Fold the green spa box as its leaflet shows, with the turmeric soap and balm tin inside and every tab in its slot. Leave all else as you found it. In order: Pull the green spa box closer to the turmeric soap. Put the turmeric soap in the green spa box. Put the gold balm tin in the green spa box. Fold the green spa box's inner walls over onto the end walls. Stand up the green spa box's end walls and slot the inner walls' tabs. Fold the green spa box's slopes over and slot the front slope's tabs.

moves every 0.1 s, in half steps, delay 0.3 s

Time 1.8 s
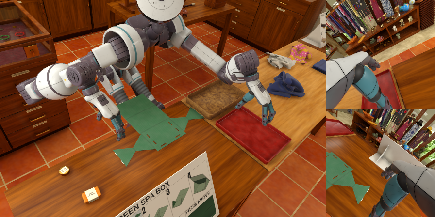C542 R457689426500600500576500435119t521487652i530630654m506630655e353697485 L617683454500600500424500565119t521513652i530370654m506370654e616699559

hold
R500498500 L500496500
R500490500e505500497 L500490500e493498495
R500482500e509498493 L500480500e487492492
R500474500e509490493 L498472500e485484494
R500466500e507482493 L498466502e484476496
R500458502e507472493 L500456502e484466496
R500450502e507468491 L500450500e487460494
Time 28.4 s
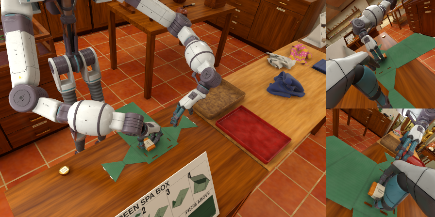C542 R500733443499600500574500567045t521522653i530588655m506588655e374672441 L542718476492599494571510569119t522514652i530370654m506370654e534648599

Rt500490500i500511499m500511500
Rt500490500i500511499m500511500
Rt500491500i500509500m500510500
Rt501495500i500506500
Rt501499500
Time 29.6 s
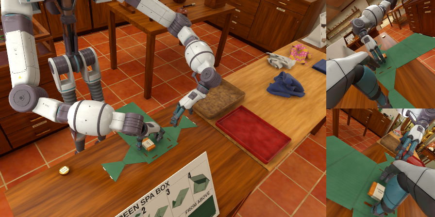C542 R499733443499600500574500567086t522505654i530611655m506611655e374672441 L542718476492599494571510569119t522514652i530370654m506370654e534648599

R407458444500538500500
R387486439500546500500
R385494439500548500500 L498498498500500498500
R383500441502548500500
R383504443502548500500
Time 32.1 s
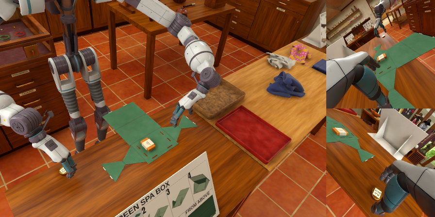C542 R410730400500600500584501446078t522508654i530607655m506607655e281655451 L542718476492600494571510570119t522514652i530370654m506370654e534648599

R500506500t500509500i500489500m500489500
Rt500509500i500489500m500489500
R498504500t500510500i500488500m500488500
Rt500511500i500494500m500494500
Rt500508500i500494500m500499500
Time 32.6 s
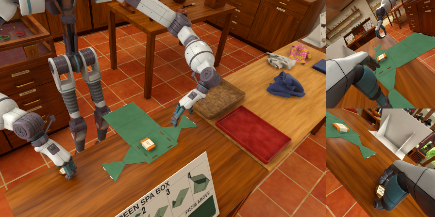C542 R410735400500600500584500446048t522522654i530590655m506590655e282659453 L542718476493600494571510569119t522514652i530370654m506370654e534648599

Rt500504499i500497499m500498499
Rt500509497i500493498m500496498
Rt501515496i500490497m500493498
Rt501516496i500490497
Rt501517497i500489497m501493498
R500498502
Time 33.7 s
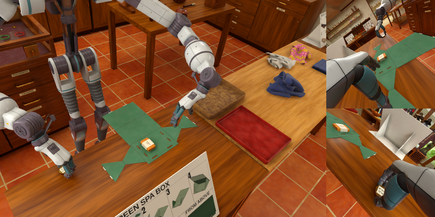C542 R410733400500600500584500446035t522527653i530582654m506583655e282658452 L542718476492600494571510570119t522514652i530370654m506370654e534648599

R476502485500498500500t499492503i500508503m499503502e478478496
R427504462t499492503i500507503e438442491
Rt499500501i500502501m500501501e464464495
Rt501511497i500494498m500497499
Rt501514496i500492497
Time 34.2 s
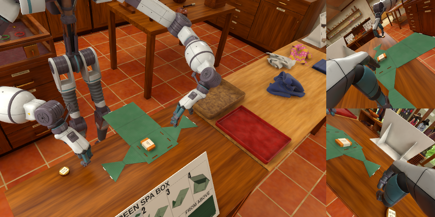C542 R423726407499600500582501443009t523544650i529572652m506575653e290665452 L543719477492599494571510570119t522514652i530370654m506370654e534648599

R502498500t500493501i501506501m500504500
R496496498t499485503i500513502m500509501
R490496496t499480503i500516502m500512501
R490496494500498500500t500485502i500513501m500512501
R492496496t500487500i500512500m500511500
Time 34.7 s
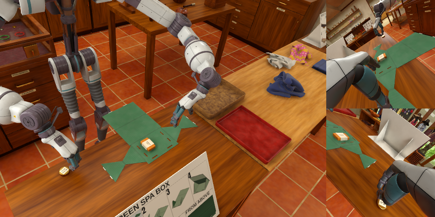C542 R417726404500600500583500444005t522548650i529572652m506576653e285660451 L543718476492600494571510570119t522514652i530370654m506370654e534648599

R492496496t500488500i500511500m500511500
R492496496t500488500i500511500m500511500
R492494494t500488500i500511500m500511500
R490496494t500488500i500511500m500511500
R490496496t500490500i500510500m500510500
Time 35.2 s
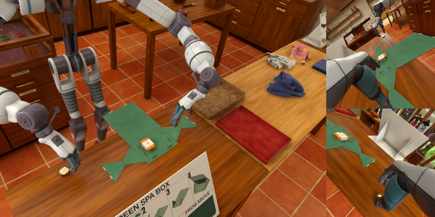C542 R415725403500600500583500445051t521522653i530594654m506594654e284658450 L542718476493600494571510569119t522514652i530370654m506370654e534648599

R492496496t500493500i500507500m500507500
R494496496
R492496496500498500500
R492496496
R492496494
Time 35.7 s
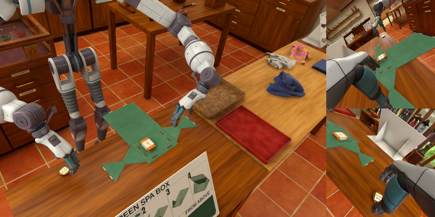C542 R412723402500600500583500445083t521506653i530610654m506610655e282655450 L542718476493600494571510570119t522514652i530370654m506370654e534648599

R492496496
R492496496
hold
hold
R500530494t500501500i500499500m500499500
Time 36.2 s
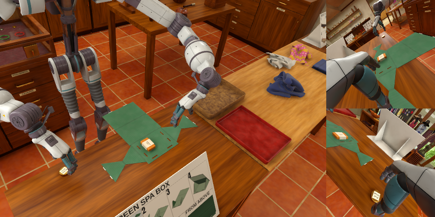C542 R410722400500600500584500445086t521505653i530611654m506611654e280653449 L542718476492600494571510570119t522514652i530370654m506370654e534648599

R500558490t500505500i500495500m500496500
R500562494t500508500i500492500m500492500
R500544496500500500500t500510500i500490500m500490500
R500526498t500511500i500489500m500489500
R500514500t500511500i500489500m500489500
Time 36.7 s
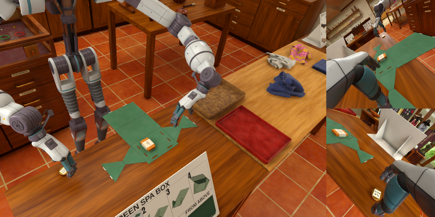C542 R410728399500600500584500446083t521506653i530610654m506610654e281655450 L542718476492600494571510570119t522514652i530370654m506370654e534648599

Rt500510500i500489500m500489500
R500502500t500509500i500489500m500489500
Rt500509500i500488500m500489500
R498502500t500509500i500489500m500489500
Rt500510500i500499500m500495500
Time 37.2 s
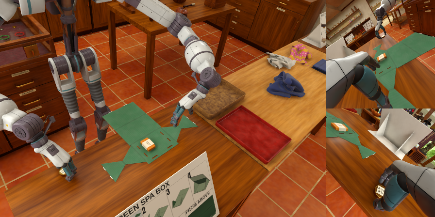C542 R410735399500600500584500446051t521521653i530593655m506594655e282658452 L542718476493600494571510569119t522514652i530370654m506370654e534648599

Rt500501499i500498499m500500499
Rt500506498i500495498m500499498
Rt501511497i500489498m500496498
Rt501516497i500488498m500494499
R500502500
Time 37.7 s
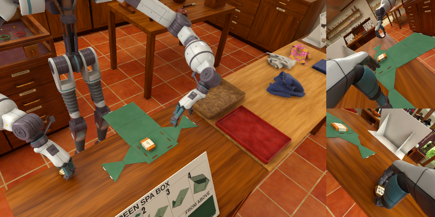C542 R410735399500600500584500446037t521527654i530586655m506584655e282658452 L542718476492600494571510570119t522514652i530370654m506370654e534648599

R502496502
R510468504t502516497i499489497
R524440509
R559446529500504500500
R589478552500508500500
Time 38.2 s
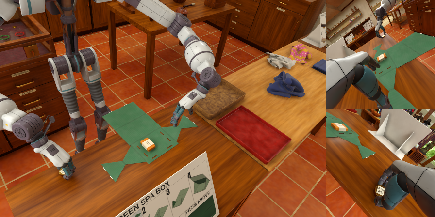C542 R410734399500600500584500446035t521528653i530584655m505583655e282658452 L542718476492600494571510570119t522514652i530370654m506370654e534648599

R607496562500508502500
R609498562500508500500
R607498560500508500500
R605502562500508500500
R607500560498508500500
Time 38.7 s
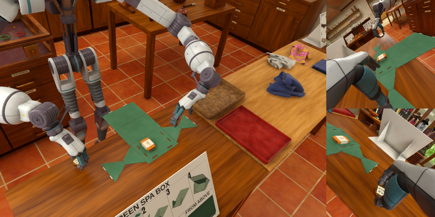C542 R427725408500600500581500442035t521527653i530584655m505582655e294668452 L542718476492600494571510569119t522514652i530370654m506370654e534648599

R607500560498508500500
R607498560500508500500
R609498560500508500500e613538523
R607500562498508500500e613530525
R607498560498508500500
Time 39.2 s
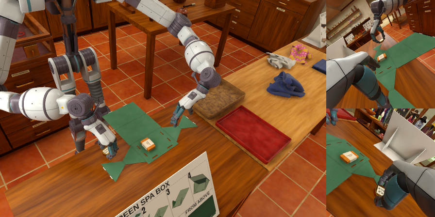C542 R456725423500600501577500436035t521527653i530584655m505582655e323686458 L542718476493600494571510569119t522514652i530370654m506370654e534648599

R607498560498508500500
R607502562500508500500
R607504562500508500500e609508538
R603504556498508498500e603502536
R581516546e579500534
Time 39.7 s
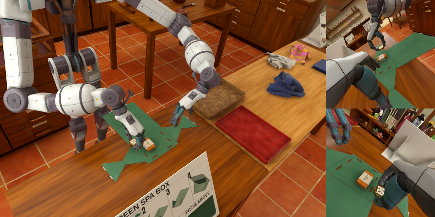C542 R485725439500600500571501430035t521527653i530584655m505582655e354694465 L542718476493600494571510569119t522514652i530370654m506370654e534648599

R559530537500502500500e553502531
R539538523e533502523
R526538515e518502518
R514524508e506502510
Re500502504
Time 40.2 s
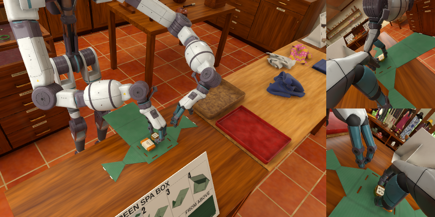C542 R509728452499600501567501426035t521527653i530583655m505582654e378695474 L543718476492600494571510570119t522514652i530370654m506370654e534648599

R500502500
R500500500500500498500
hold
Rt501512498i500492498m501497499
Rt500504499i500497499m500499499
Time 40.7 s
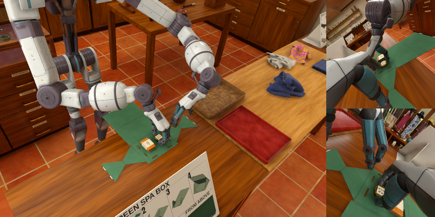C542 R513734454499600501567501426035t521527653i530583655m505582654e381695477 L542718476492600494571510569119t522514652i530370654m506370654e534648599

R498500500t500499500i500501500m500501500
hold
Rt500499500i500501500m500501500
Ri500501500m500501500
Rt500497500i500503500m500503500
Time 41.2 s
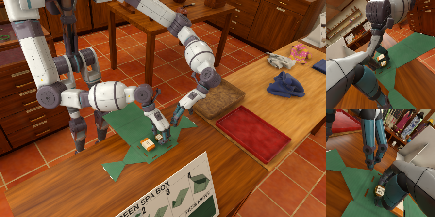C542 R513734454500600501567500426037t521526653i530584655m505583654e380695477 L542718476492600494571510570119t522514652i530370654m506370654e534648599

Rt500494500i500508500m500509500
Rt500491500i500510500m500512500
Rt500490500i500512500m500513500
Rt500494500
Rt500498500
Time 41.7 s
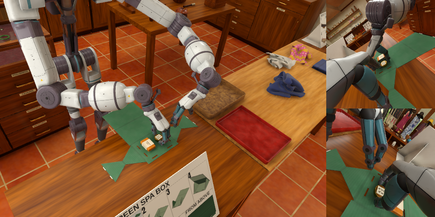C542 R513734454500600501567500426044t521523653i530588655m505587655e380695477 L542718476492600494571510570119t522514652i530370654m506370654e534648599

hold
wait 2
R500498500t500501500
R500490498
R496458494500496500500
R488430488500488500500
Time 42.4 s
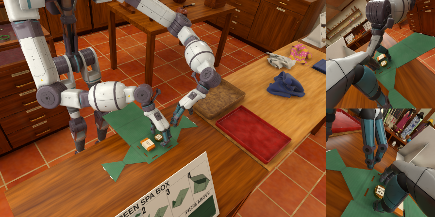C542 R513734454500600501567500426064t521515653i530600655m505600655e380695477 L542718476492600494571510569119t522514652i530370654m506370654e534648599

R471436475500472498500e463482443
R457460463500458496500e434478425
R447478453502450496500
R449480453502448496500
R451480453502448496500
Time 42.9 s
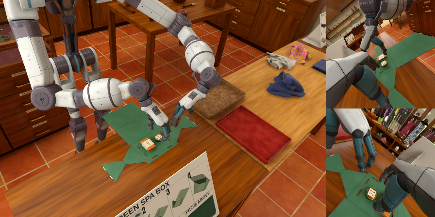C542 R509722450501600499577499436064t521516653i530600655m505600655e377693470 L543718476492600493571510570119t522514652i530370654m506370654e534648599

R457482459502452496500
R473488473504470498500
hold
hold
hold
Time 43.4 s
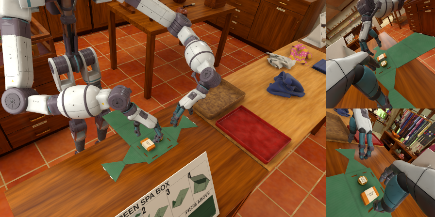C542 R497716439504600500597496476064t521516653i530600655m505600655e358684451 L542718476493600494571510570119t522514652i530370654m506370654e534648599

R500500498500500500500
R498500498 Li499500500m500508500
Li496500499m500540493
Li494500499m501567467
Li493500499m502563445
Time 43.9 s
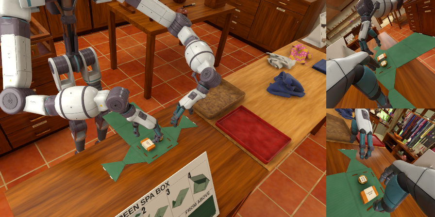C542 R496716439504600501597496478064t521516653i530600655m505600655e356683449 L542718476492600494571510570119t522514652i530370654m506370654e534648599

Lm503535452
Lm502511474
Lm501503491
Lm500501494
Lm500500495
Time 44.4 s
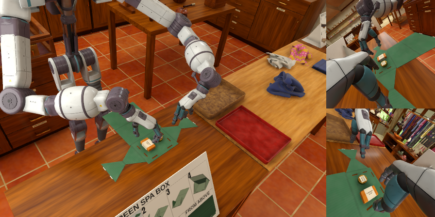C542 R496716439504600502597496478064t521516653i530600655m505600655e356683449 L542718476492600494571510570083t522513652i522375654m508444601e534648599

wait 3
Rt501499500i500501500
Rt500494501i498508501m501490497
Rt500484501i495515501m501472480
Rt501480500i493523499m502460457
Rt501477498i494521497m502469449
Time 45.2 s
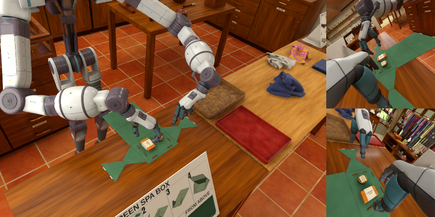C542 R496716439504600502597496478064t521516653i530600655m505600655e356683449 L542718476493600494571510570083t522514652i522375654m509446593e534648599

Ri496514497m502483464
Rt500491498m501494485
Rm501498492
Rm500499494
hold
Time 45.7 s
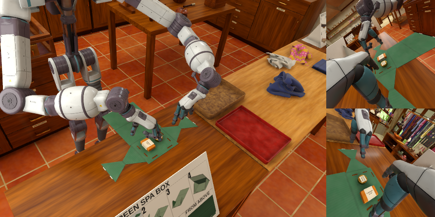C542 R496716439504600502597496478083t522489653i522628653m508557602e356683449 L542718476493600494571510569083t522514652i522375654m509446593e534648599

hold
hold
hold
R478504479500482498500t500506501i500499500 L512506514t500493502i500502501
R455508455500464498500t500510501i500495501 L527512525t500490502i500505501
R445510439500456496500t500512501i500493502 L533514529t500487501i500508500
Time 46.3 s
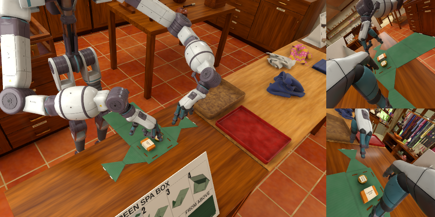C542 R496716439504600502597496478085t522486652i522630653m508554593e356683449 L542718476492600494571510569083t522514652i522375654m509446593e534648599

R445508439502456496500t500511500i500491501 L529514525t500488500i500510500
R445510439502456498500t500511500i500490501 L527518525t499490499i499510499
R447508441502456496500t499511500i500489500 L523518523t499490500i499510500
R447510441502456496500t500510499i500490500 L520520520t500491500i500510498
R445512439502456498500t500510494i500489500 L516522514t501490495i501510492
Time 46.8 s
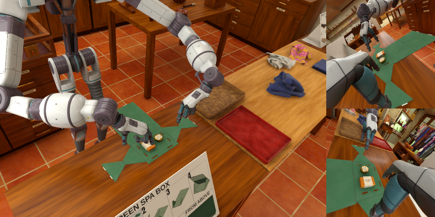C542 R485718428506600502600494507069t522499653i522622655m508554593e346674440 L548721482492600494571510570065t522500653i522384655m509446593e534648602

R445510437502456498500t502511486i500489494 L510524510t502489487i502510486
R447510441502458498500t502511482i501489489 L508524508t502490484i503509483
R455518449502464498500t501505489i502490484 L506522506t501495489i501504492
R465528459502470498500t501504493i502495492 L506520504t501496491i501503494
R477536473502482500500t501506496i499500506m500500498 L504520504
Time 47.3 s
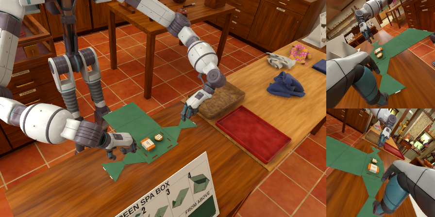C542 R471721413507600505588491546042t522516647i522604654m508554593e340666433 L553726486492599493571510570040t522484648i522402647m509446593e533650603

R486540482500492502500t500502498i499503505m500500499 L504522504
R492540490t499499501i500498496 L506520504t501499499e500500494
R494538494t500503501i502491493m500500499 L504520502
R496524498t501511499i503484493m500500496 L502512500t500499500
Rt502518496i503482495 Lt499500500
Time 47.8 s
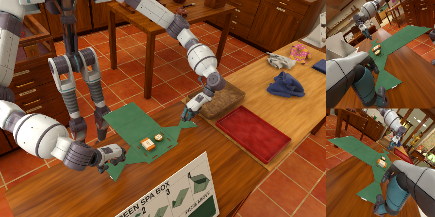C542 R462729404508599508576489564028t525526633i522597647m508554592e344665432 L555732488492599494571510569029t524476633i524408635m509446593e532652602

Rt501513496i502488496m500500496
R500500500t499494500i499506497m500500504
R500502500t499486502i498514499m500500503
Rt499485502i498514499
Rm500500502
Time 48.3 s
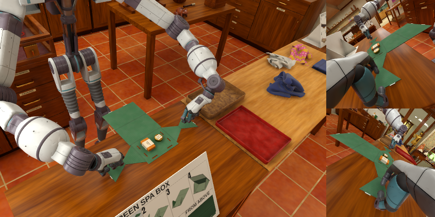C542 R461734403507599507576490564005t525540631i526577636m508554588e345667433 L555735488492600494571510569028t524475633i524408635m509446593e532652601

hold
Ri500501500
hold
hold
hold
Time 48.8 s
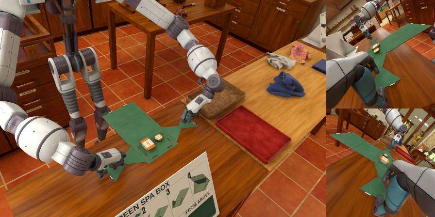C542 R461734403507599507576490564028t524525633i525592635m508554593e345667433 L555735488493600494571510570028t524476633i524408635m509446593e532652601

R498506500 L500506502
R496520500 L498514504
R496526500 L496522502498500500500
R498522500500500498500 L496520500
R502512500 L498514498
R502508500 L498508498
R504506502 L496506498
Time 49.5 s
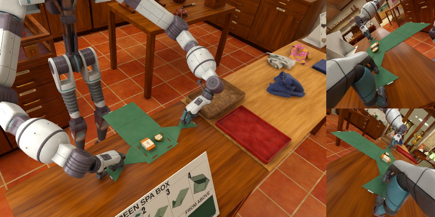C542 R461738403507599507576490564028t524525633i525592635m508554593e345668434 L555738488492599493571510569028t524476633i524408635m509446593e531653601

R504506504 L496506498
R504504506 L496506496
R504504504 L496504494
R506504504 L494504494
R506504504
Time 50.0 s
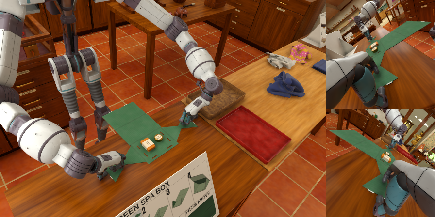C542 R461739403508599507576489564028t524524633i525592635m508554593e346668435 L554739488493599493571510569028t524476633i524408635m509446593e530654600

Rt500499501 L498502496t501500501
hold
hold
hold
R504494502t501500501 L498494498
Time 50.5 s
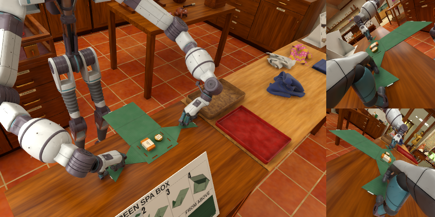C542 R462739404508599507576490564028t524524633i525592635m508554593e346669435 L553739487493600493571510570028t524476633i524408635m509446593e530655599

R504484502 L496486498
R506474502 L496476496
R508468504t500501500 L494470496
R508464508 L490466494t499499499
R510462512t499502499 L488464490
R516460518 L484460484t499499498
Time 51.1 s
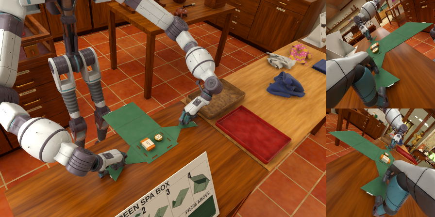C542 R463737404508599507576490564029t525523634i525592635m508554593e346668434 L553737487493599493571510569029t525477634i524408635m509446593e531654601

R520462520 L480460478t499498498
R525464525t499502498 L473464473
R529468529 L471470469
R533474531t500502499 L467474467e506494486
R533478529 L469478469e506494488
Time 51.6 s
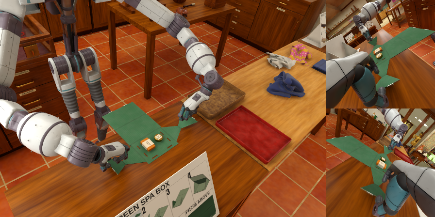C542 R466726407508599507576490564029t524523634i525592635m508554593e345666432 L550726484493599493571510570030t525477633i524408635m509446593e533651602

R516476516 L486478486
R494476496 L508478506t499500501
R471494471t500499501 L531494527
R457524459 L541522541t500501501
R453554459 L543554545
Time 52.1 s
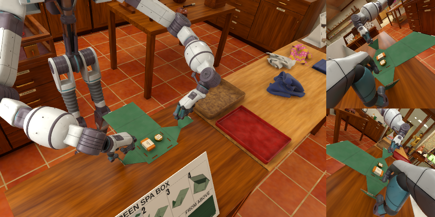C542 R472719413508599507576490564027t524526633i525592635m508554593e348665432 L543719478493600493571510570028t524475632i524408635m509446593e534649601

R461562465e484504504 L541562533
R478560479 L524560519
R498550498 L504548504
R531524529 L469526477e496510482
R555496553 L443500451e500506478
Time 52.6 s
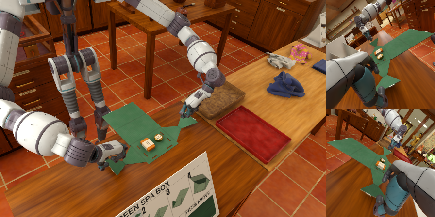C542 R462726404508599507576489564027t524525633i525592635m508554593e343665432 L553726487492599492571511569029t524476633i524408635m509446593e533650604

R561468557 L439468443e504498482
R551458551 L443456451e506494486
R553460549502500498500 L447460449496500504500
R557480553506500494500t501499500 L445480447494500508500t501500500
R551516551514500488500 L447516453490500514500
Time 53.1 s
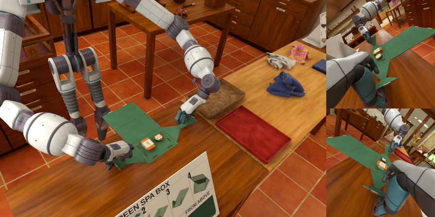C542 R471729412508599507576489564028t524525633i525592635m508554593e349668434 L545730479492599493571510569029t524476633i524408635m509446593e532652599

R543536539518500482500 L457536459482500518500
R529544523519500478500t500501499 L471546473478500520500t500498499
R512542512518500480500 L490542488480500518500
R492532492514502484500 L510532508486500514500
R473524477 L525522523492498508500
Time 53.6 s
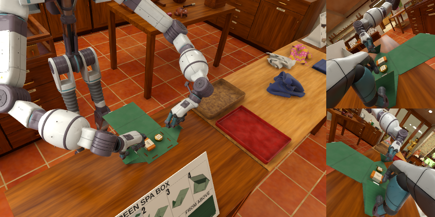C542 R485727425516598515575478563029t525523634i525592635m508554593e357672438 L530728467483598486570522568029t525476633i524408635m509446593e528658593

R467518471498500502500 L531516529502498498500e506492514
R467512473488500512500 L529514529510500488500t500501501e516476512
R471510475484500516500 L529510523516500484500e518474508
R475510477484500516500 L524510521516500484500e516478506
R484512488 L512510514510500490500
